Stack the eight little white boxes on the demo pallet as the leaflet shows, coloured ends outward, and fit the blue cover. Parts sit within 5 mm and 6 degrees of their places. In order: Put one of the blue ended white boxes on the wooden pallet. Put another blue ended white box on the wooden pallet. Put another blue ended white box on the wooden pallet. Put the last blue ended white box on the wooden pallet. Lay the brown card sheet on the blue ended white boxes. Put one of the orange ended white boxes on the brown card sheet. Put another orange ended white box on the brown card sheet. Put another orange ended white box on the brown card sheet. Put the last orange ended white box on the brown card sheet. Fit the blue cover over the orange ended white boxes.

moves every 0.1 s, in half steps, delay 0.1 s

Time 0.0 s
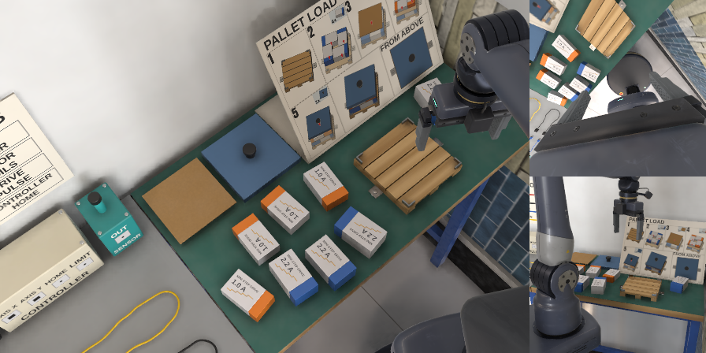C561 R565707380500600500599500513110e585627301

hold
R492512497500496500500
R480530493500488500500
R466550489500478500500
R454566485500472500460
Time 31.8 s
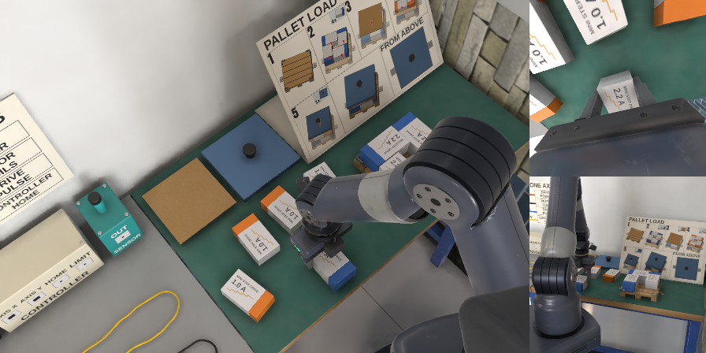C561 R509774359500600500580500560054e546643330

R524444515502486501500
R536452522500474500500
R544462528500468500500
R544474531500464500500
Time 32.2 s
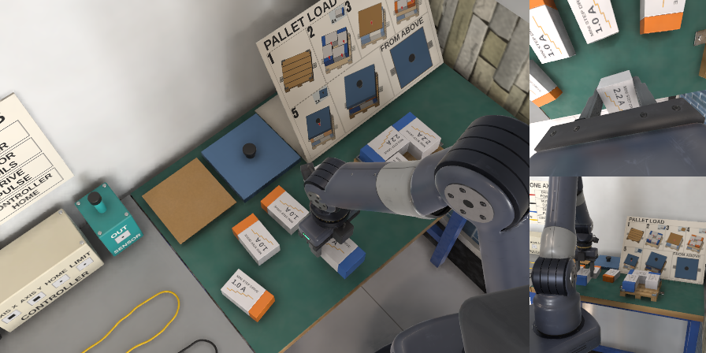C561 R514763362500600500573500568054e553638327

R546480532500462500500
R547484530501464498500
R550484530501464498500
R550484533500462500500
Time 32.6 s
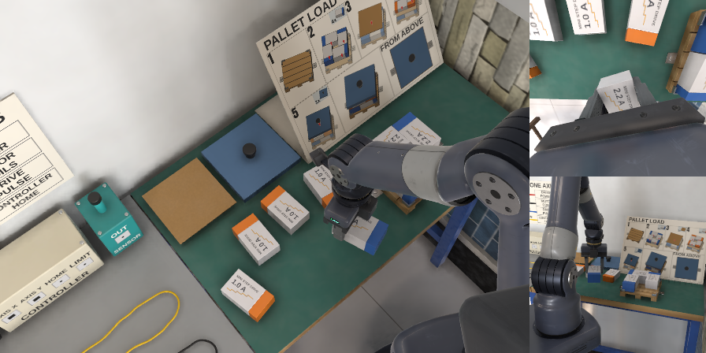C561 R525758370500600500549500587054e562636328

R549484534500462500500
R549486534501464498500
R547486530501464498500
R546484529500462500500
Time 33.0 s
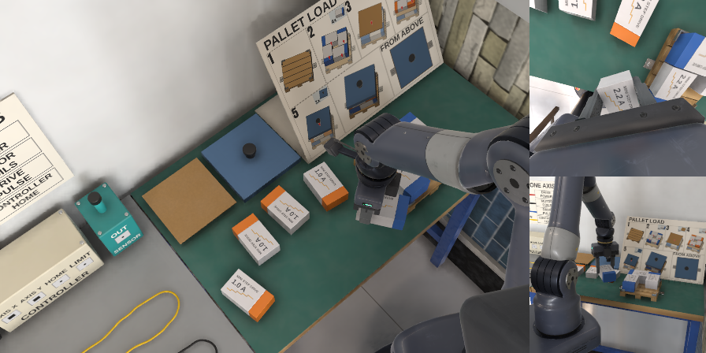C561 R535756377500600500523500597054e567635329

R546486529500462500500
R544488531501464498500
R545488534501464498500
R546488535501462498500
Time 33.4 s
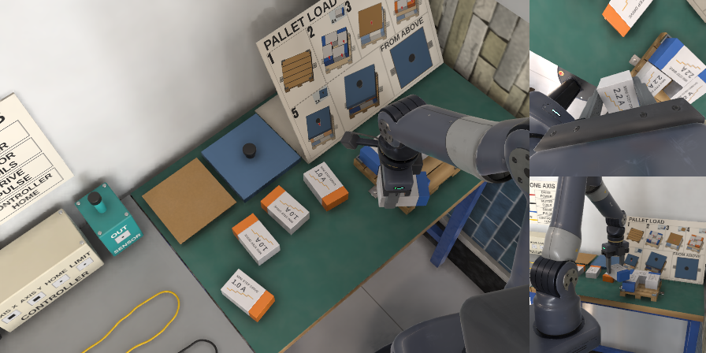C561 R544753383499600500498500600054e570634330

R549488532500462500500
R549488532500464500500
R549494532501464498500
R549498532501462498500
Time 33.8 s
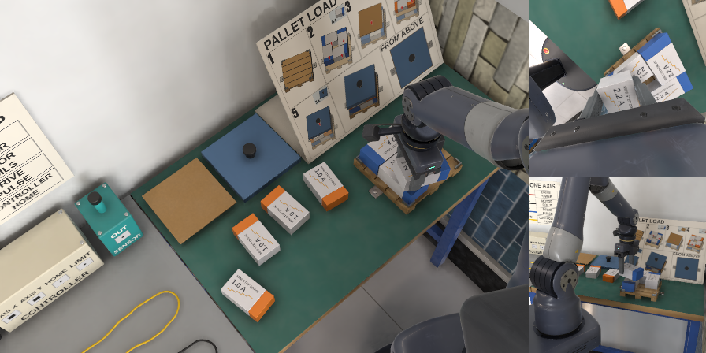C561 R555751392499600500467500594054e575635333

R547502530500464500500
R544508528500466500500
R535516524501472498500
R524524518501482498500
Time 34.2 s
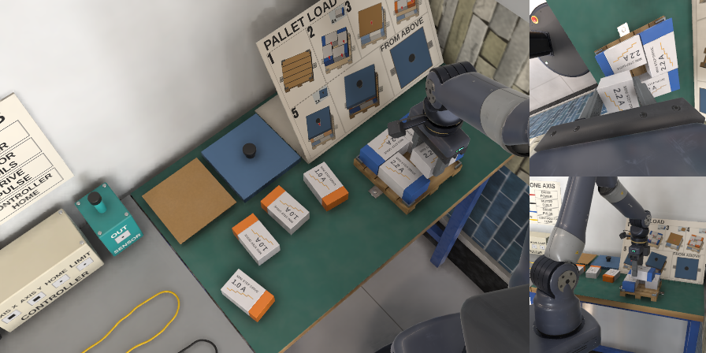C561 R565752398499600500443500582054e578637338

R513518510
R506510502500498500500
R501502498
hold
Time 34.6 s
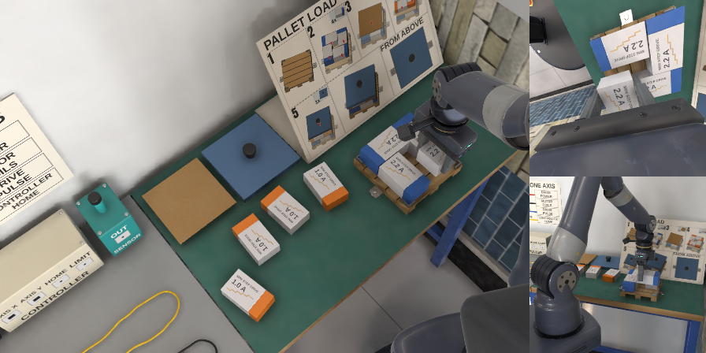C561 R567756400500600500439500579054e578638341

hold
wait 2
R501508498
R500520497
R494530498
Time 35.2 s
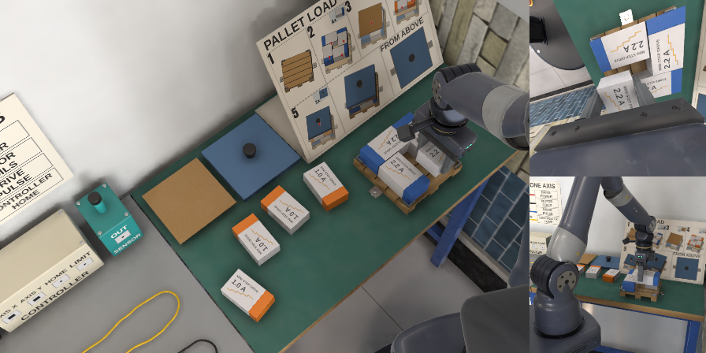C561 R567757400500600500439500579054e578639342

R490534497
R492530497
R497526498
R500518500
